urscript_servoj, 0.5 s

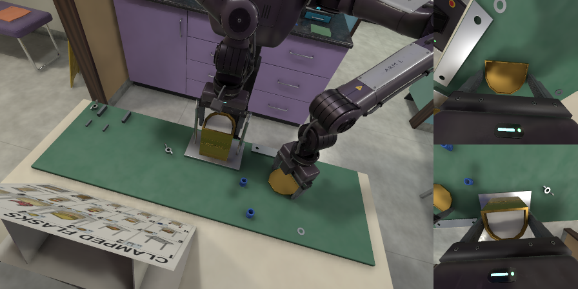R joints 113 10 -116 103 -64 17 0, 424 3 1004, 0 0 -100, 2 -100 0, 96. L joints 99 44 -124 100 -61 1 92, 468 236 890, 0 0 -100, 79 61 0, 99. Torso joints 790. Base. Camera 873 47 1466, -63 -6 -77, -24 96 12
servoj([1.9688, 0.1664, -2.0175, 1.7891, -1.1205, 0.3012, 0.0083]) # right
rq_move(33) # right
servoj([1.7196, 0.7700, -2.1671, 1.7390, -1.0696, 0.0241, 1.5983]) # left
rq_move(25) # left
set_torso([0.790])
set_base([0.000, 0.000, 0.0000])

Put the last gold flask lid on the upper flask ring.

servoj([1.9859, 0.1733, -2.0038, 1.7964, -1.1335, 0.3174, 0.0096]) # right
servoj([1.7435, 0.7813, -2.1565, 1.7615, -1.0945, 0.0333, 1.6032]) # left
rq_move(84) # left
set_base([0.000, 0.000, 0.0002])
